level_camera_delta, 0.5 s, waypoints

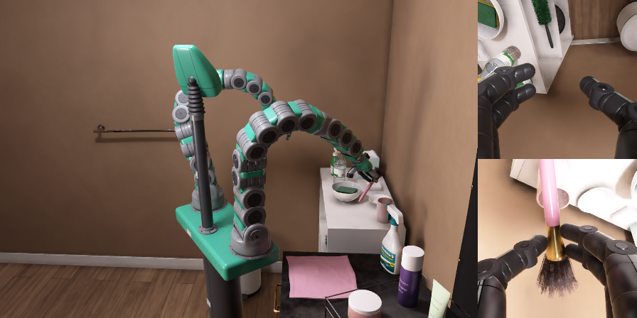R 534 800 1632, 54 79 30, -49 0 87, 14, tips 0 -18 145, 12 10 147, -12 15 146. L 176 710 1976, 32 94 12, -90 26 34, 44, tips 0 31 145, 12 -30 147, -12 -30 147. Camera 1095, -2 38 92, 100 6 0

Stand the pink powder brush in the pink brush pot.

R589514548527500452487t500506498i500494498m500496499 L500500500500500500501t500500501i500500500m500500500
